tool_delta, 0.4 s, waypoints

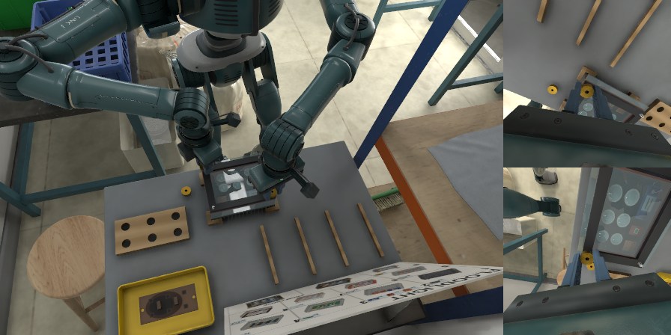R -99 657 387, 1 100 0, 63 0 -78, 22. L 65 658 316, 0 100 0, -86 0 -52, 22. Base. Camera 738, 2 86 50, 100 -3 0

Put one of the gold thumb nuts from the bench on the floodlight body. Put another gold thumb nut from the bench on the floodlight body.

R499499500499500609478 L499499500500500601478 B500500500
